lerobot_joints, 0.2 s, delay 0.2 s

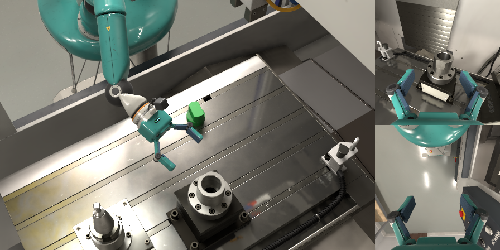R joints -49 29 53 -14 112 45, 371 18 365, 0 0 -100, 0 100 0, 96. L joints 69 18 84 -110 42 -56, 140 880 216, -31 91 -26, 94 34 8, 96. Torso joints 530. Camera 438 1344 1203, -29 -46 -84, -85 52 1
{"right_j1.pos": -48.9, "right_j2.pos": 29.3, "right_j3.pos": 53.0, "right_j4.pos": -14.1, "right_j5.pos": 112.5, "right_j6.pos": 45.2, "right_grip.pos": 100, "left_j1.pos": 69.2, "left_j2.pos": 18.3, "left_j3.pos": 83.6, "left_j4.pos": -109.9, "left_j5.pos": 41.9, "left_j6.pos": -55.8, "left_grip.pos": 100, "t1.pos": 530.0}

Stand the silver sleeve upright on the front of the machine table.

{"right_j1.pos": -48.9, "right_j2.pos": 29.3, "right_j3.pos": 53.0, "right_j4.pos": -14.1, "right_j5.pos": 112.5, "right_j6.pos": 45.2, "right_grip.pos": 100, "left_j1.pos": 73.2, "left_j2.pos": 23.3, "left_j3.pos": 81.6, "left_j4.pos": -128.5, "left_j5.pos": 39.7, "left_j6.pos": -45.3, "left_grip.pos": 100, "t1.pos": 530.0}
